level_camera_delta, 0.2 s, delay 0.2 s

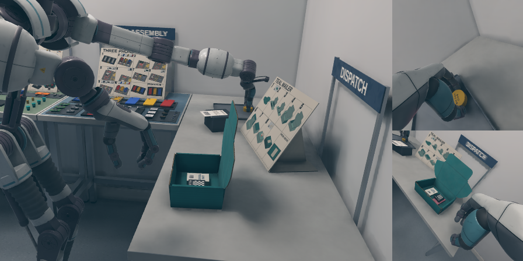R -151 398 818, 0 100 0, 96 0 27, 36, tips 21 30 153, 30 86 154, 6 86 154. L 312 569 1893, 0 100 0, -15 0 -99, 45, tips 22 -24 153, 30 -89 155, 6 -90 154. Base. Camera 1447, 1 36 93, 100 -4 0

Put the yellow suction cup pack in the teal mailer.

R500500500500500500501t500500500m500500500 L500477500500501500483t502478496i499515497m500509498 B500500500
